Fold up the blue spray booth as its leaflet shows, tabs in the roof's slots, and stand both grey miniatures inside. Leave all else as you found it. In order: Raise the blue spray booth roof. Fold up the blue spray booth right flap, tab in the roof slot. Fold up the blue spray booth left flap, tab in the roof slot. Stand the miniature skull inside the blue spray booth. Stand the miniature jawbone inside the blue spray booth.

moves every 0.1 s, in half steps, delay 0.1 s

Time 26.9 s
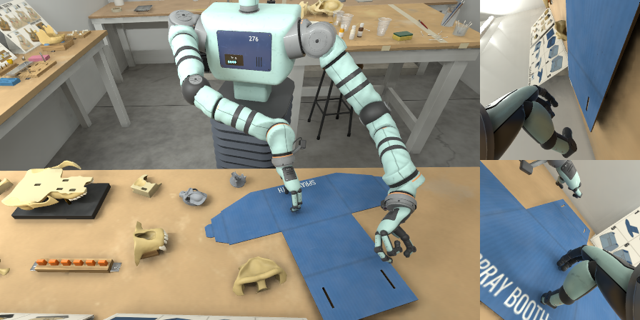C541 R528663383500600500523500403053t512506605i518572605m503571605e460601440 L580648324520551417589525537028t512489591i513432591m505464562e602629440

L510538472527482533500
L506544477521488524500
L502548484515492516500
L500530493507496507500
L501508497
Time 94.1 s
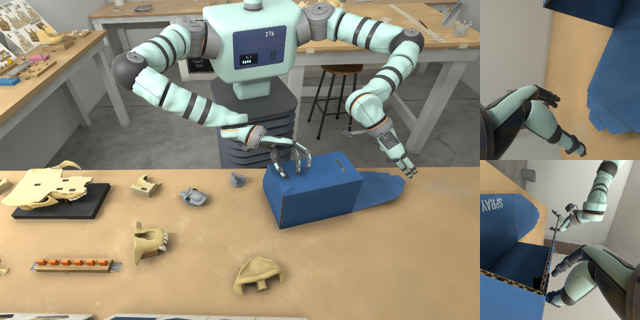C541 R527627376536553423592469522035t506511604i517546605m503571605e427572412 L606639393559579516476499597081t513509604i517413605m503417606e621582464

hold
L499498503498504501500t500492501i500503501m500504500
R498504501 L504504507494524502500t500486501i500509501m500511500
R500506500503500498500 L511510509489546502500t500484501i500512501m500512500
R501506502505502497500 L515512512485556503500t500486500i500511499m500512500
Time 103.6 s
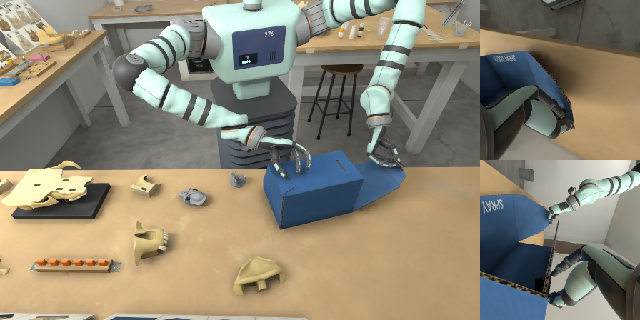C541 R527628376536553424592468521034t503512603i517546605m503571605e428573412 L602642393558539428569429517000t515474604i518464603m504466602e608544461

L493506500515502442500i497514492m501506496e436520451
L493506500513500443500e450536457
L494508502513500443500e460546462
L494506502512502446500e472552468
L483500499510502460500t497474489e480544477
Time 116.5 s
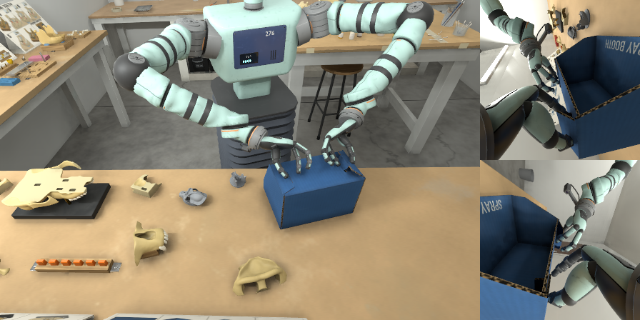C541 R527628376537554424592468521034t503512603i517546605m503571605e427573412 L558627383509556418595520524036t503493603i518459605m503429605e621565465

L496500498
R498502501
hold
L494504499
R497506499504500495500 L490506499501502504500
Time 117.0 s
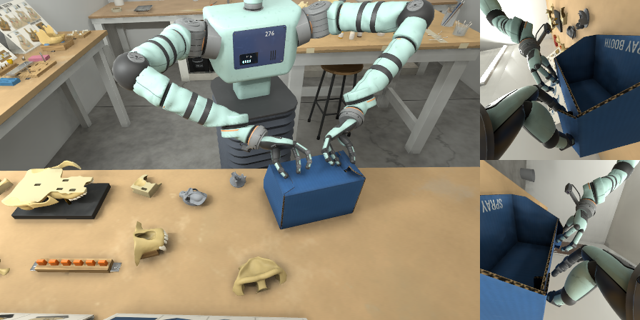C541 R527627376536553423592469522034t505513604i517546605m503571605e428572412 L559627383510556418595519524036t506492603i518459605m503429605e621563465

R496508498 L487508499502502506500
hold
R498508497
hold
hold
Li500496500
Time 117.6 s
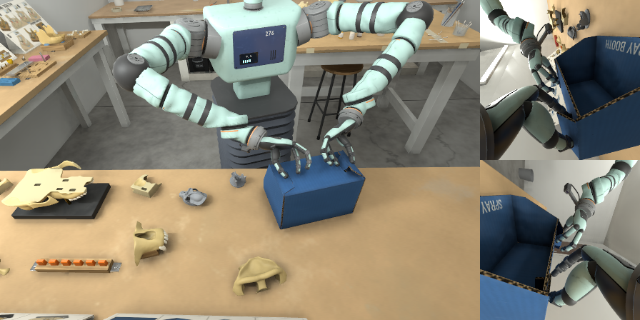C541 R527628376537553424592467521033t504513603i517546605m503571605e427573412 L558627383509556418595520524038t503494603i518459605m503429605e620564465

hold
Li500498500
Li500503498
Li500505497
hold
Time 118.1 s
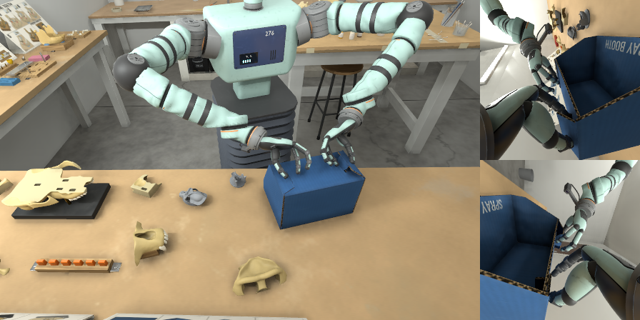C541 R527628376537553424592467521033t503513603i517546605m503571605e427573412 L558627383509556418595520524038t503494603i518458604m503429605e620564464

Li499505497
Li499506496
Li499506496
hold
Li500504498
hold
L494504499499502503500
L494502499502502499500
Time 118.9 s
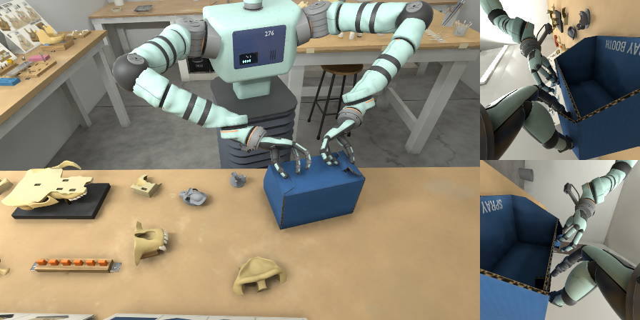C541 R527628376537553424592467521033t504514603i517546605m503571605e427573412 L558627383509556418595520524037t503494603i517460601m503429605e620564464

L495500496503502493500
L496500498505502489500
L497500499504502488500
L497500499503502491500
L500502500502500496500
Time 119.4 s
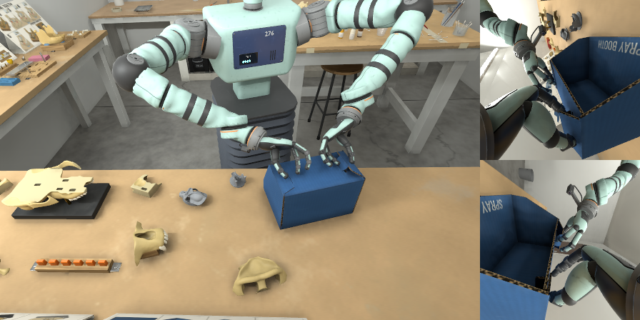C541 R527628376537553424592467521032t504514603i517546605m503571605e427573412 L558627383514557419597510523037t507495604i517460601m503429605e617558462

L503502501t505496500
L502502503
hold
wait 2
L500504500
L501504502
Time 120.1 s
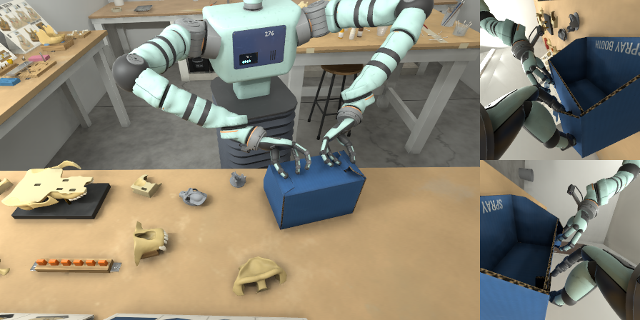C541 R527628376537553424592467521032t504514603i517546605m503571605e427573412 L558627383515557419597508523036t507494603i517460601m503429605e616557462

L501504502
L500504500
L500504500
L500504500
L500504500t507499500
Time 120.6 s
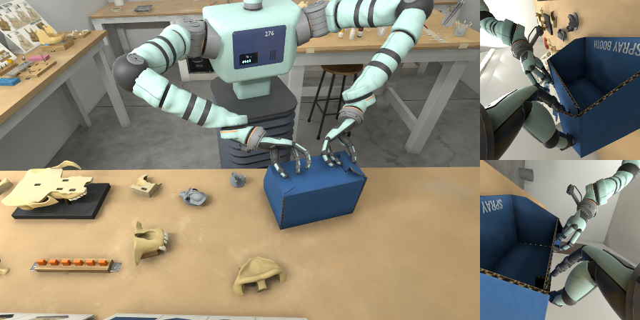C541 R527628376537553424592467521032t504514603i517546605m503571605e427573412 L559628383515557419597508524035t506493603i517461601m503429605e617557463

hold
hold
hold
L497504499501502504500
L497504499500502507500
L497504499499500510500
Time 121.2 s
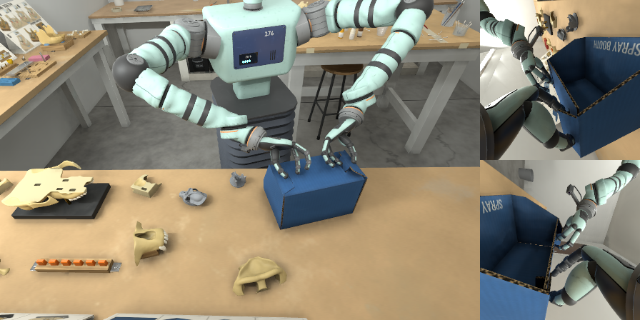C541 R526628376537553424592467521032t504514603i517546605m503571605e427573412 L559628383514557419597508523035t506492603i517460601m503429605e617558463

L496504498499500510500
L493504497499500510500
L493504497498500511500
L493504497498502511500
L493504497499502510500
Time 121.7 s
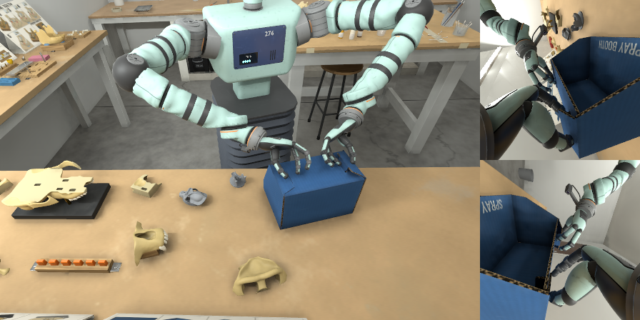C541 R527628376537553424592467521032t504514603i517546605m503571605e427573412 L559628383511557418596515524035t505492603i517461601m503429605e619561464

L491504497499500510500t509500501i500502499
L491504497499502510500
L491504497500502507500i500502499
Li499504497
hold
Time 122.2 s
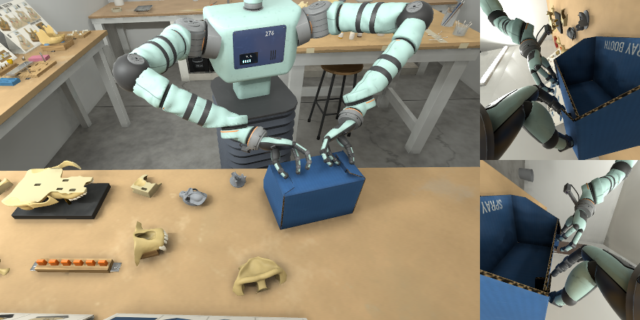C541 R527628376537553424592467521033t503513603i517546605m503571605e427573412 L558628383508556418595520523035t503493603i517463600m503429605e620564464

Li500504497
hold
L498500497500502507500i500503498
L498496497498502508500
L495496496498502508500
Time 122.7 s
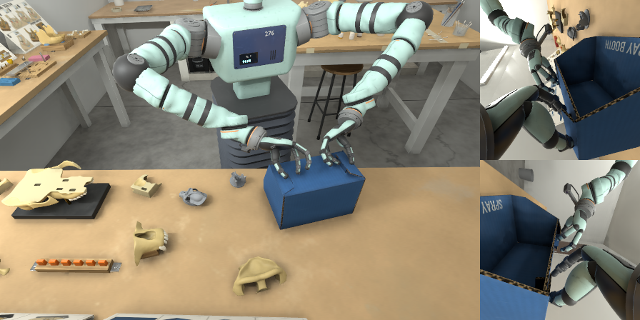C541 R527628376537553424592467521033t503514603i517546605m503571605e427573412 L558627383508556418595521523035t504494603i518464599m503429605e621565465

L488498496498502508500
L485500496499502510500
L483502497499502513500
L484504498499500513500i500501499
L487506499498500511500
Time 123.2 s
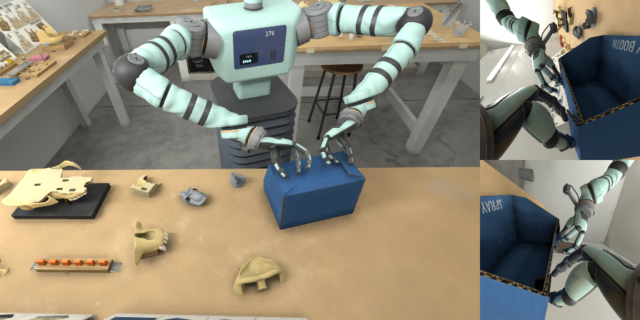C541 R527628376537553424592468521033t503513603i517546605m503571605e427573412 L556627382504555417594527522034t505494603i517467597m503429605e622568465

R497498499500500500500 L499498498501500497500
hold
hold
R498502501
hold
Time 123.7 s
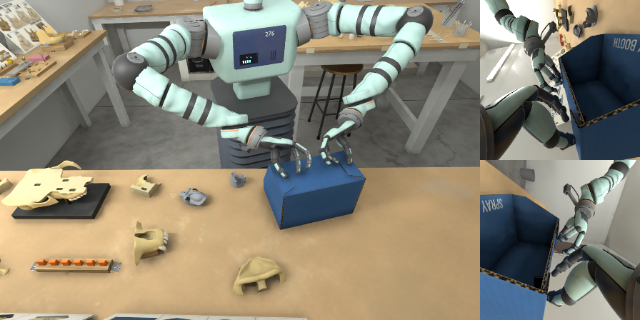C541 R527628376536553423592468522033t505513604i517546605m503571605e427572412 L556626382505555417594526523032t507492603i517467596m503429605e621567465

R498504501 L494500502499502506500
R496506501505500497500 L488504503498502511500
R496508501 L488506503498502516500
L495506503
L499506503
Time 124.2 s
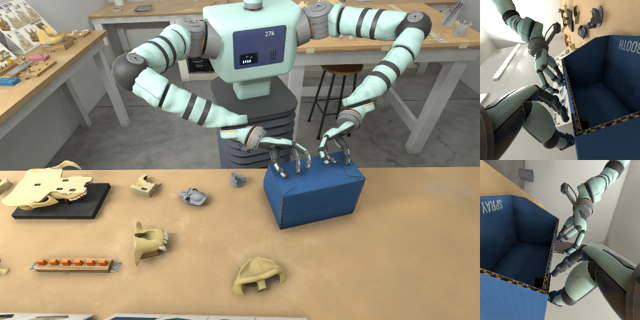C541 R527628376537553424592468522032t504514603i517546605m503571605e427573412 L555627382501554416592532522031t505492603i517467596m503429605e623571466

L501504502
L501502502
hold
hold
R492482503t510499501i501514501m500494500 L502486506t509499502i501479508m500504500
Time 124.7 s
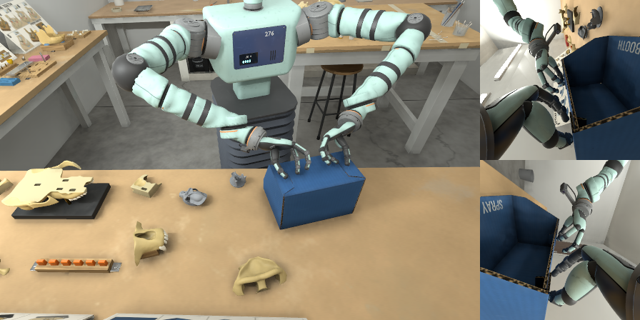C541 R526628376537553424592468522032t504514603i517546605m503571605e427573412 L556627382501554416592532521029t505489603i517467596m503429605e624573467

R477462505503498498500t511493501i501524500m501500500 L508470512t510505502i503464509m500498500
R441464513502484503500t508487500i500524500m500507500 L518464527503500501500t509508502i501466507m500496500
R406478521499470510500t501484500i500525499m500514500 L528468542506500498500t502506500i499476501
R398492524499466513500t499487500i500517499m500512500 L532478548508502494500t499503500i498489500
R400502519500470514500t498493500e395590574 L532486548510502493500t498500500
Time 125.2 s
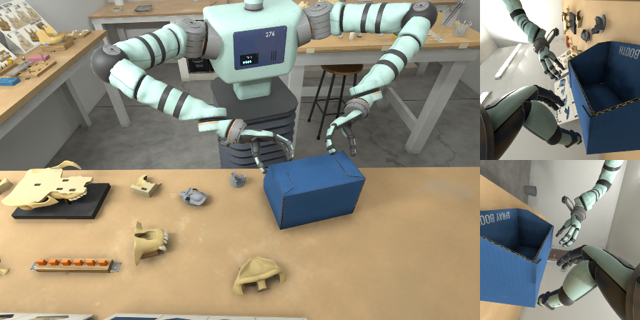C541 R515622378543556429590470532060t515502605i518573606m503576606e413569419 L560622387501557418592531523054t515495605i519431606m503427605e627566473

R398506512498472516500e414594576 L536494548512500492500t498500500
R388510512498466516500 L547502553513500491500
R380520515499460517500e447556569 L554512560515502490500
R382534518499458517500e468554553 L556528563515502490500
R386554516498458518500e483558540 L554542563515500490500
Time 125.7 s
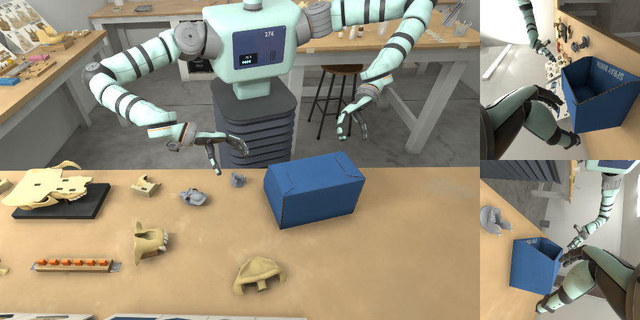C541 R486625383555562444579484559076t513495604i518583605m504583605e390588439 L572622402505565424595521524057t513496605i518426606m503426605e633558487

R389564514498458518500e496560527 L548552562518500491500
R388568512500460519500e501544516 L546556558518500491500
R386570516499460520500 L546560558517502489500
R396562516500462519500 L541554552515502490500
R437536513501478512500 L524532532508500494500
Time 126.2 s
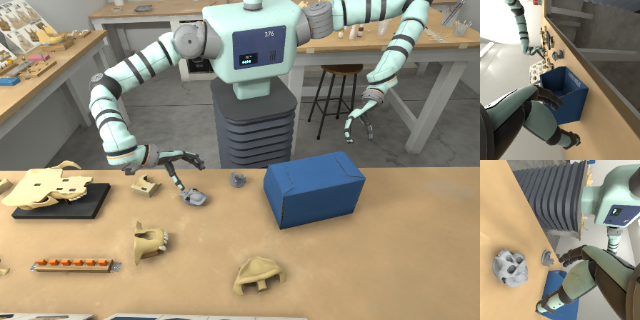C541 R453644388562572468548497588075t513495605i518583605m504583605e388599446 L587638420512575435596507526057t513496605i518426606m503426605e637560500

hold
L502498503
hold
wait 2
L501498502
R498498504 L502498503
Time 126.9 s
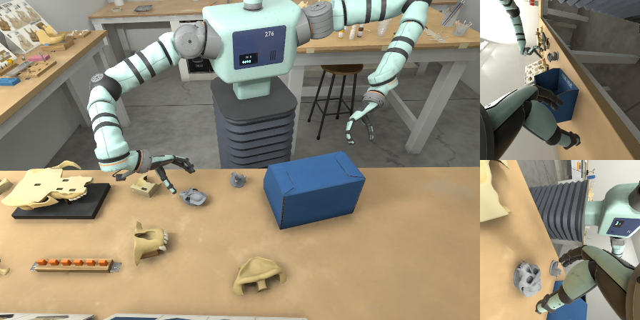C541 R448647389561574472543498590075t513495605i518583605m504583605e388599446 L589641422513577437596505526057t513496605i518426606m503426605e638561502

hold
hold
R503502501500498500500
R513522494500492500500
R524544486500488500500
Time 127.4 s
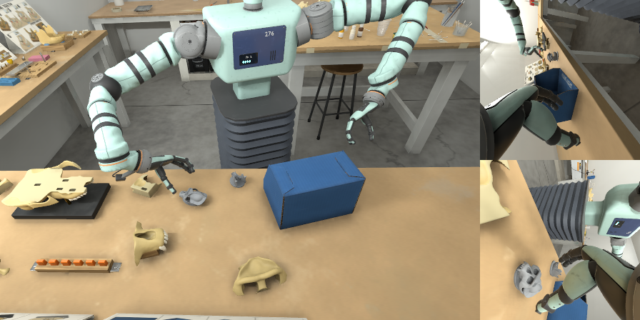C541 R448647390561574473542498591075t513495605i518583605m504583605e388599446 L589641423513577437596505526057t513496605i518426606m503426605e638561502

R527550487498486501500
R527548490498488501500
R522540493
R517530496
R507516500
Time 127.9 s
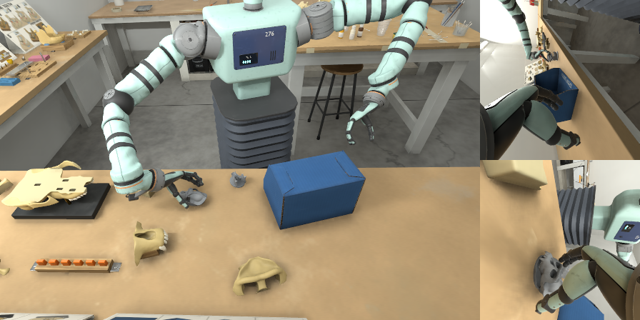C541 R455660386564574479533498594075t513495605i518583605m504583605e398609439 L589641422513577437596505526057t513496605i518426606m503426605e638561502

hold
R501498502
hold
hold
hold
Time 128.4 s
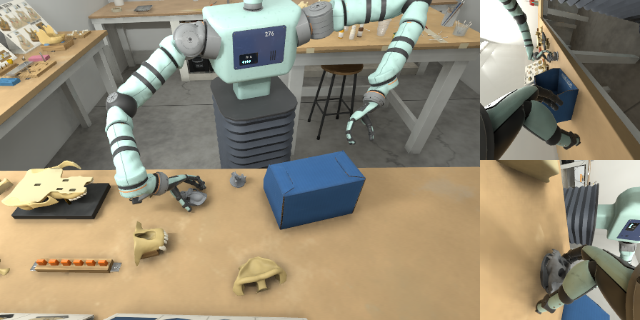C541 R456663386564574479533499594075t513495605i518583605m504583605e399611439 L589641423513577437596505526057t513496605i518426606m503426605e638561502

Rt500505500i500494500m500495500
hold
Rt500505500i500494500
Rt500504500i500494500m500495500
Rt500505500i500494500m500495500
Ri500494500m500495500
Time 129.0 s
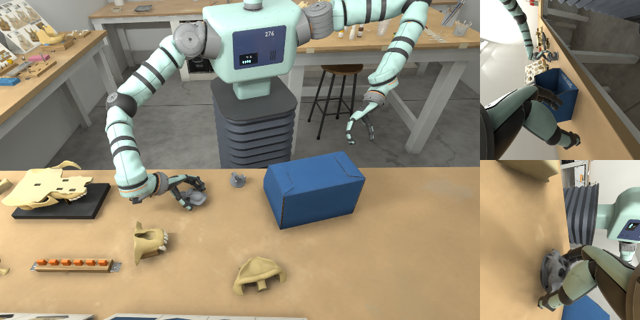C541 R456663386564574479533499594063t513501605i518576605m504578605e399611439 L589641423513577437596505526057t513496605i518426606m503426605e638561502

Rt500504500i500494500m500495500
Rt500504500i500494500m500495500
Rt500504500i500495500m500495500
Rt500504500i500495500m500495500
Rt500499500i500501500m500495500
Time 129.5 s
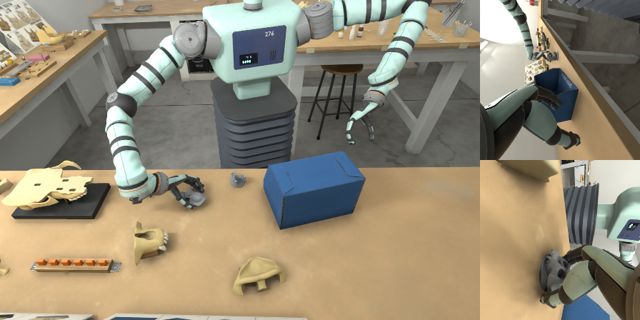C541 R456663386564574479533499594050t513506605i518567605m504570605e399611439 L589641423513577437596505526057t513496605i518426606m503426605e638561502

Ri500501500m500495500
Rt500503500i500498500m500499500
Rt500511499i500494499m500499499
Rt500516499i500491499m500498499
Rt500515499i499491499m500496499
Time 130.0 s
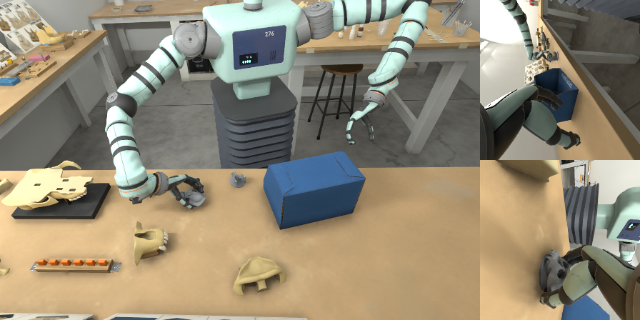C541 R456663386564574479533499594047t513507604i518566605m504567606e399611439 L589641423513577437596505526057t513496605i518426606m503426605e638561502

Rt500514499i499489499m500494499
Rt501513499m500493499
hold
Rt501514498m500495499
R498484504
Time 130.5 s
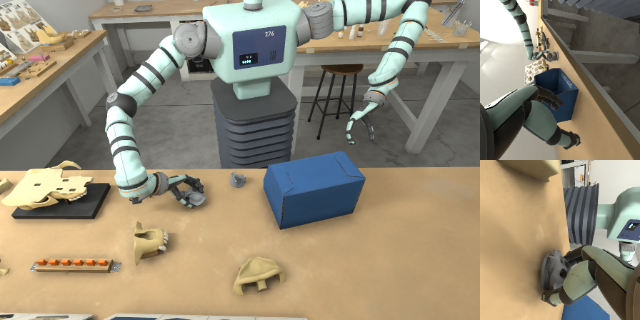C541 R456663386564574479533499594044t513509605i518565605m503565605e399611439 L589641423513577437596505526057t513496605i518426606m503426605e638561502

R494458509
R506436520500506500500
R536428536500522500500e458462530
R563426552500534500500
R580422562502538499500
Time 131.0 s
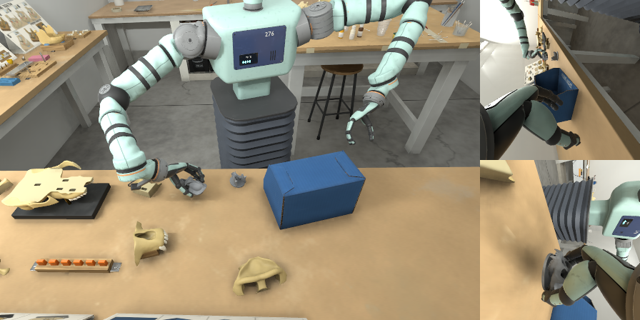C541 R458652389561575473541499591044t513509604i518565605m503565605e392604443 L589641422513577437596505526057t513496605i518426606m503426605e638561502

R588422564501540497500
R590424563501540497500
R594444558501542497500
R604484549499542498500
R617514540501540497500
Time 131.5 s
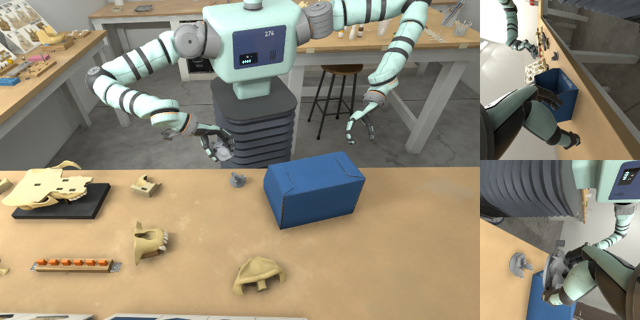C541 R481633405545575452572500569043t513509604i518565605m503565605e386594448 L589641423513577437596505526057t513496605i518426606m503426605e638561502

R625528533499538496500e584604442
R626534527498540497500e614642458
R622534525499542498500e637646479
R621534528499544498500
R623536526499544498500
